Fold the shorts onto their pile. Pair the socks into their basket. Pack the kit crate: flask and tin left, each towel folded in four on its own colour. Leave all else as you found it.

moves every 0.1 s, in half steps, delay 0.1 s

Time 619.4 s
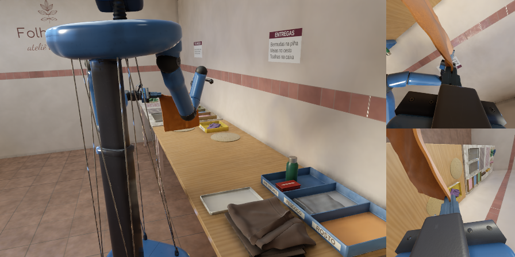C516 R498576737479566572481425563003e488590640 L440574719596506526484433572003e368605632

R500530500e500534502 L500530500e500534500
R500540500e500542500 L500540500502500498500e500542498
R500550500e498544496 L500550500e498540494
R500550500e498544496 L500550500e498540494
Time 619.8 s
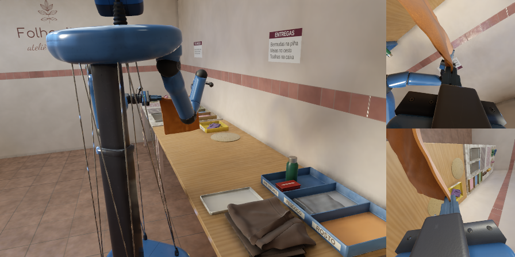C516 R498584737479566572481425563003e487598639 L440582719596505526484432572003e368614632

R500542500e500540498 L500540498e500540498
R500538498e500540500 L500538498e500540500
R500538498e500540500 L498538500e500540500
R500538500e500540502 L498538500e500540502
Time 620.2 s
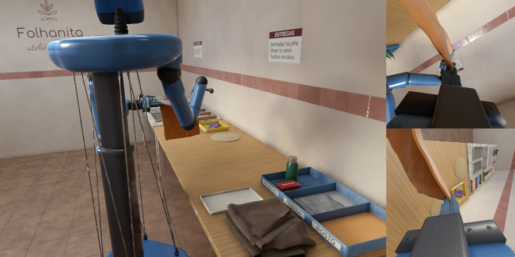C516 R498593737479566572481425563003e487605639 L440590719596505526484432572003e368620631

R500538500e500540502 L500540500e500540500
R498536500e500540502 L500538500e500540502
R498536500e500540502 L500536500e500540502
R500540500e500540500 L500538500e500540500
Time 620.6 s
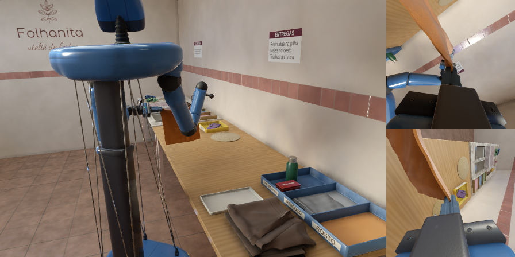C516 R498602737479566572481425563003e487614639 L440599719596505526484432572003e368629631

R500536500e502538502 L500536498e500540502
R500524498e504534506 L500524498e502538506
R500510498 L500510500
hold
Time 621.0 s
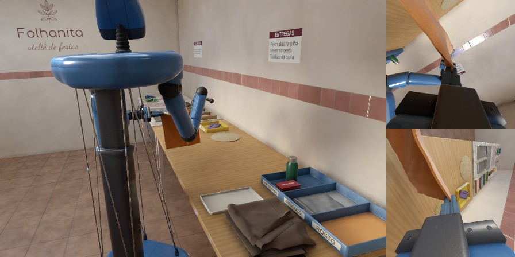C516 R498609737479566572481425563003e488623639 L440607719596505526484432572003e368638632

hold
hold
R500500500
hold
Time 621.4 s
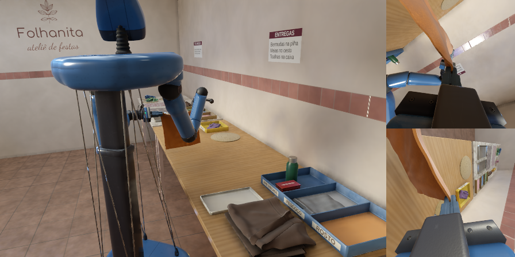C516 R498609737479566572481425563003e488623639 L440607719596505526484432572003e368639632

hold
hold
hold
hold
hold
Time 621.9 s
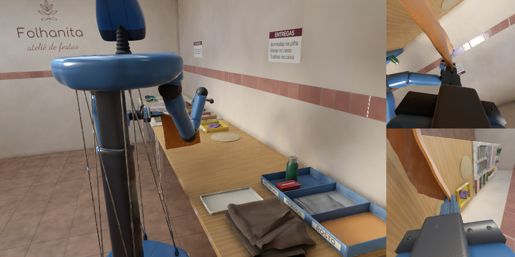C516 R498609737479566572481425563003e488623640 L440607719596505526484432572003e368639632

hold
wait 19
R498502498 L496502500
R496506498 L494504500
R494508498 L492508497
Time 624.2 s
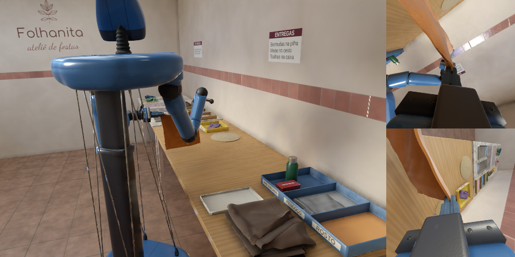C516 R498610737479566572481425563003e488623639 L440608719596505526484432572003e368639632

R492510497 L492510497
R492512499 L490510497500500502500
R492514501 L490512499
R492516501 L490516501
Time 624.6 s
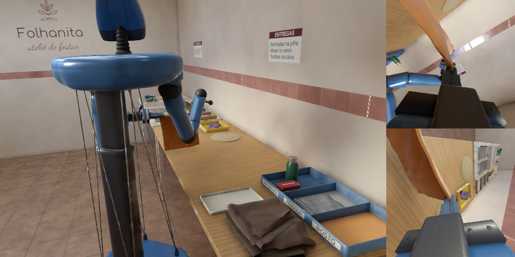C516 R496612736479566572481425563003e486624638 L438610719596506526485432572003e367639631

R492516501 L490518501500498500500
R494514504 L492516501
R496514506498500500500 L496516502
R496516508 L496516508
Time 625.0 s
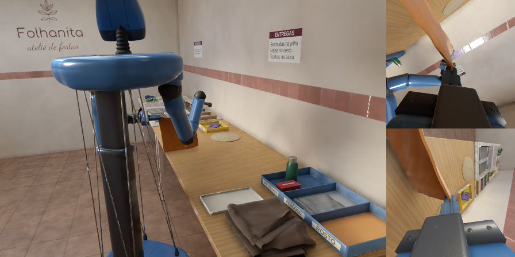C516 R495616737479566572481425563003e485625636 L436614719596506527484433572003e367639629

R497516512 L495516512
R495516516 L495516516
R495516518 L495514520502500502500
R493516522 L492516526
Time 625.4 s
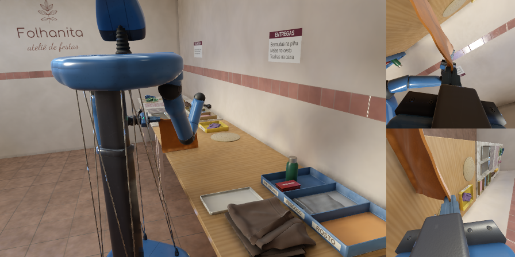C516 R494620740479567571481425564003e484625637 L435617722596506527484432572003e367639630

R492516526498500500500 L490518527502500500500
R492516528 L490516527
R492518528498500498500 L492516528
R494522528 L492520528
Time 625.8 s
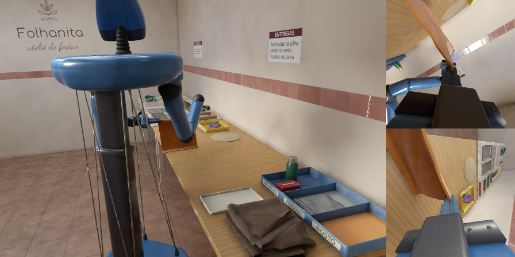C516 R492624746479568571481426565003e484624639 L433621728596506527484432571003e368639634

R494526528 L490524527
R494528528 L490526529
R494528528498500500500 L492528530
R494530528 L494530528
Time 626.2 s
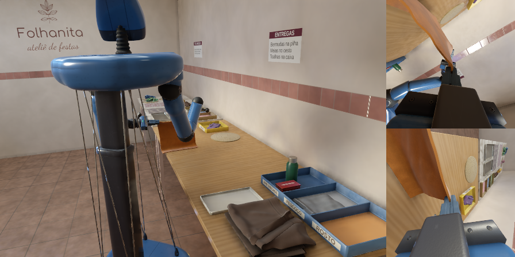C516 R491630752479568570481427565003e483623641 L431627734596506527484432571003e368638639

R492530528 L494528530
R492528528 L494528528
R492526526500500498500 L492526526
R492528526 L494526524
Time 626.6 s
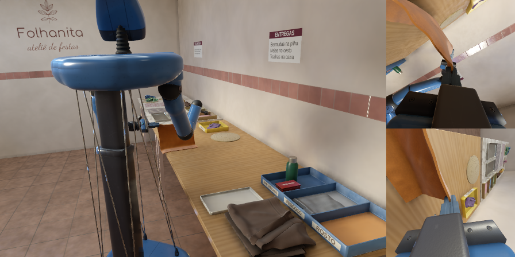C516 R489637759479569570480427566003e482620645 L430634741596506527484432571003e368637646

R492530526 L496528524
R492530526 L494530526
R492528526 L492530528
R492526526 L492528528
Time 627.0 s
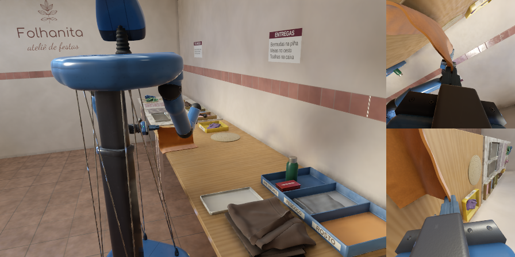C516 R487643765479569570480427566003e481619648 L429640746596506527484432571003e368636650

R494526526 L494526526
R497524522 L494524524
R497518518 L495520520
R497514514 L495518516
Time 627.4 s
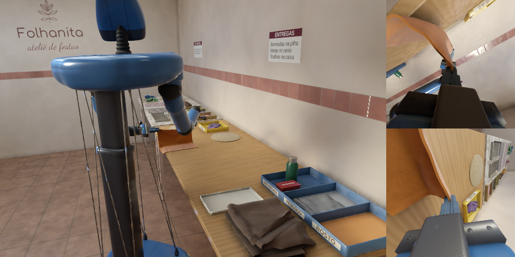C516 R486649770479569570480427566003e481616651 L427645752596506527484432571003e368635656

R499512510 L497514512
hold
R500500500 L500502500
hold
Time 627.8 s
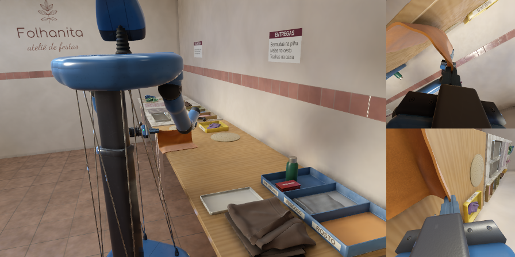C516 R486651772480569570480427566003e481614653 L427648754596506527484432571003e368634659

hold
hold
R502502496 L502502494502500500500
R503504492 L505504488
R505504488500498500500 L505506484504500502500
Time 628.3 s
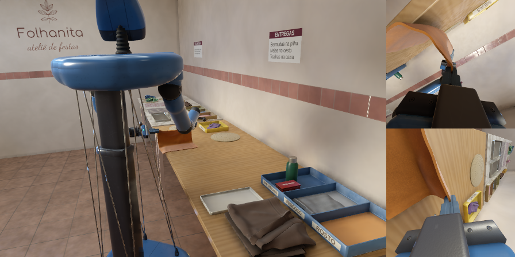C516 R486651772480569570480427566003e481614653 L427648754596506527485431571003e368634658

R507506484 L507508482506498502500
R507508482502498502500 L509508481506498500500
R507510482 L509510477504500500500
R507510482 L508510476506500502500
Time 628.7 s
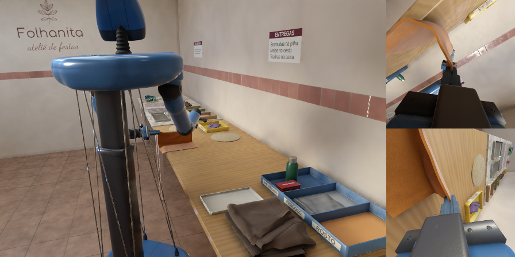C516 R487653769478568570480427565003e482616650 L429650750596506528485429569003e368635654

R507510482500498500500 L507512478506498502500
R507512480502498500500 L509514479506498500500
R507514480 L509514477508500501500
R509518479 L508516476510500503500
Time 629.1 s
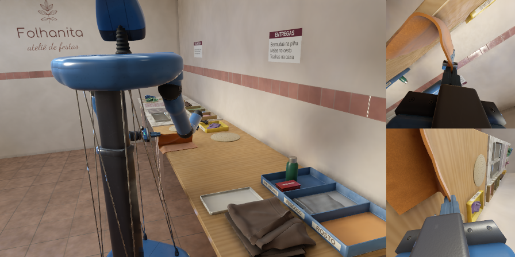C516 R489655765477567570480426564003e482619646 L431653745596506529485426566003e369636649

R509516479502498500500 L508516476510500503500
R508520476 L509518477508500503500
R506520474 L509520477508498503500
R506520476500498500500 L508520476510498503500
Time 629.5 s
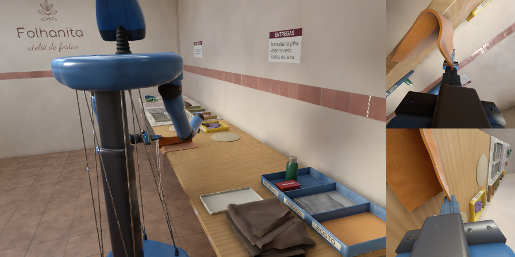C516 R491660760477567571479425563003e482623642 L433657740595506529486422560003e369637645

R507520478 L505520478510500503500
R507520480502498500500 L505522480510500505500
R509522481 L505524482510500505500
R511522483504498500500 L507524480510500503500
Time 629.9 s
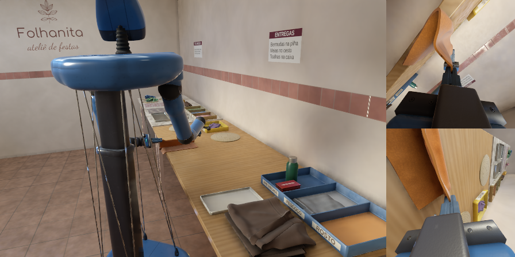C516 R492664755476566571479425563003e482625637 L434662735595506531488417555003e369638640

R509522483 L509524479510500503500
R507522484502500500500 L507524478510498505500
R505522484502500500500 L505522480510498505500
R505522484502498500500 L505520484510500503500
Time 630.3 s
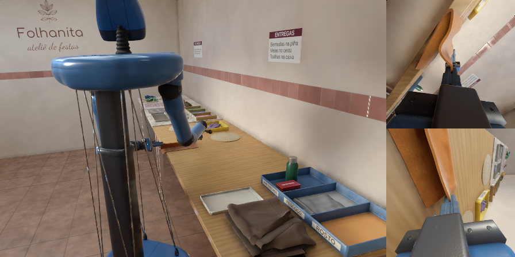C516 R494670751475564572479424561003e483628633 L436668730595507532490412547003e368638636

R505520488 L503520486510500503500
R503518490 L503518486510500503500
R501516492 L503516486508502503500
R501516490 L501516488508502503500
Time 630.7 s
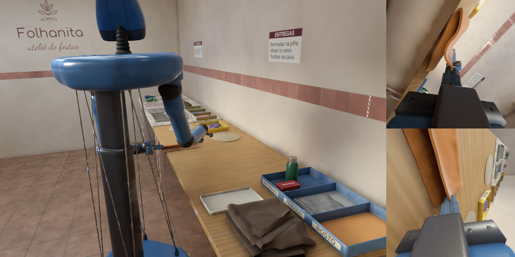C516 R495674749474564572478423560003e483628631 L437672727594506532492409542003e368638636

R503516490 L501516490508500503500
R503514490 L503514490508500503500
R503510492 L505514490508500503500
R500510494 L504512492506500502500
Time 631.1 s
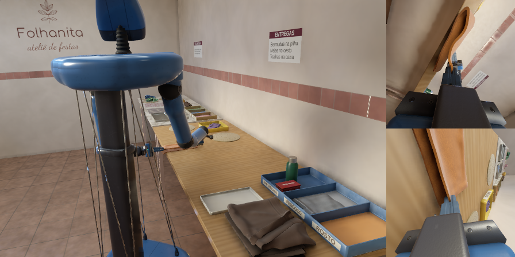C516 R496677747474564572478423560003e483629630 L437675725595506532494407536003e368638635

R500508496 L502506496504500502500
R500504496 L500502498
hold
L500500500
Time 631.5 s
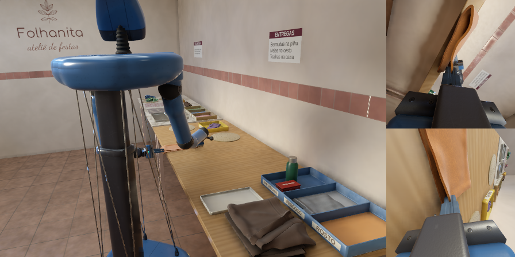C516 R496679746474564572478423560003e482630629 L438677724594507532495406534003e368638635

hold
L500498500500500500514
L500496500500500500505
L500494502500500500509
L500494502
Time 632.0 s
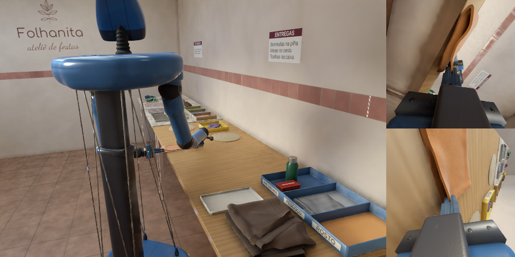C516 R496679746474564572478423560003e482630629 L438677724594507532495406534005e368638635

L500494502500500500507
L500494502
hold
L500498500
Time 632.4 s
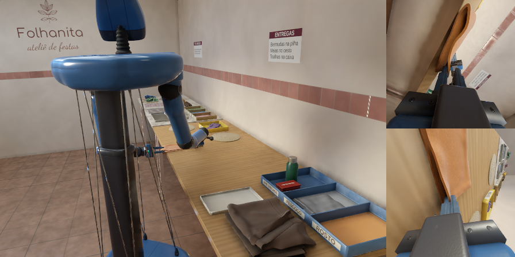C516 R496679746474564572478423560003e482630629 L438675724594507532495406534018e368638635

hold
L492500497
L484500495
L477500491
R500498500500500500515 L475498488
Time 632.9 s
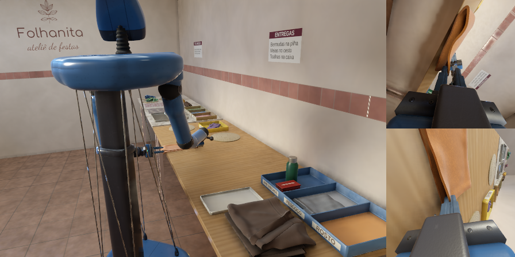C516 R496679746474564572478423560003e482630629 L436675723594507532495406534018e368639633

R500498500500500500505 L477498491
R500496502500500500509 L481496491500500500504
R500494504 L482496493
R500494504500500500512 L482498493
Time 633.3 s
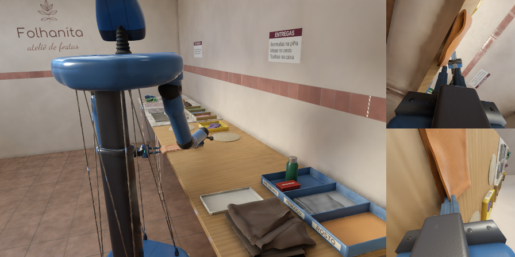C516 R496679746474564572479423560006e483629629 L431675721594507532495406534018e367639631

R500494502 L484500495
R498492500 L486500497
R500494496 L490500501504500500500
R503496492 L492500503508500503500
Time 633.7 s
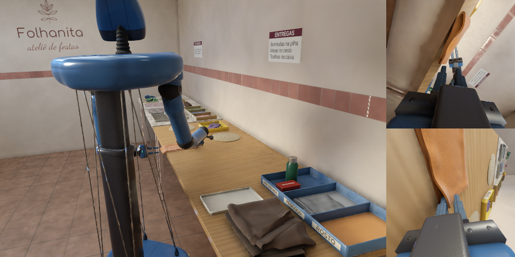C516 R496677746474564572479423560018e483629630 L428675720594507532495406534022e367639629

R505496486 L492504507512502505500
R507494480 L489508511516502505505
R508494476 L489510515518500505500
R508494474 L491508517518500505500
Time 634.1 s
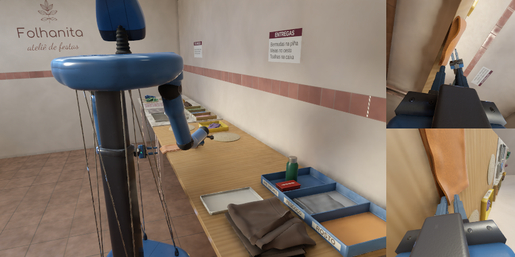C516 R497676743474564572479423560018e482631627 L425676722595507532498403525027e367639632

R508496472 L493508516516502505500
R510494473 L493508514514502505505
R514490471500502500500 L493506514510500505500
R518480469 L495506512508500504500
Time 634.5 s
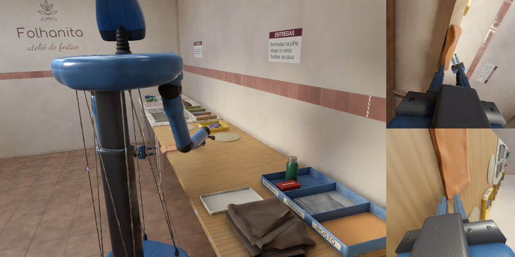C516 R499675737474564572479423560018e481633622 L424678725595506532502401513032e367638636

R520470467498504500500 L497504512508500503500
R522464465498508500500 L499504512508500503505
R522458465498510500500 L499506510506500502500
R528454466496510500500 L499504512506500502500
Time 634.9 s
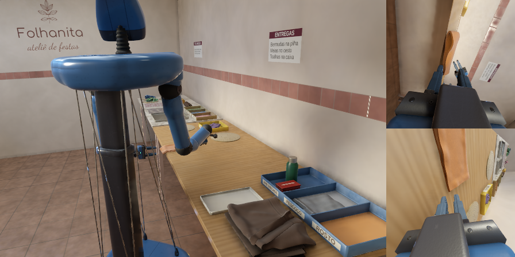C516 R503669730477565573481424562018e480635616 L423679728594506532504400507037e367638640

R530452466496510500500 L497504512506500502500
R532450466496510498500 L497504510504500502504
R532452468496510498500 L497506508504500502500
R530456472496510500500 L499504510
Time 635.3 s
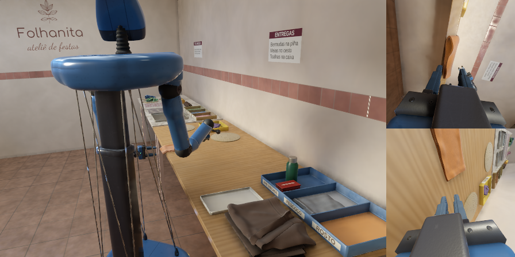C516 R511657721485567573486426566018e480636612 L422681731594507532506400503041e367638644

R523464477496508500500 L499502508
R519474483496506500500 L500502504502500500500
R511486491498504500500
L500500500500500500506
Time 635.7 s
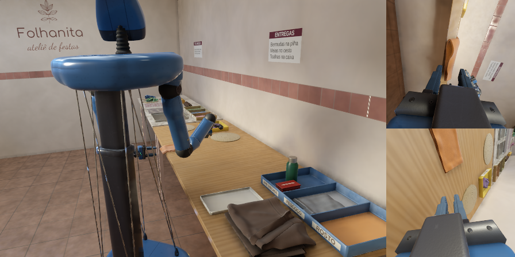C516 R515651717489569572489428568018e481636612 L422681732594506533506400501041e367637645

hold
hold
hold
L500500500500500500496
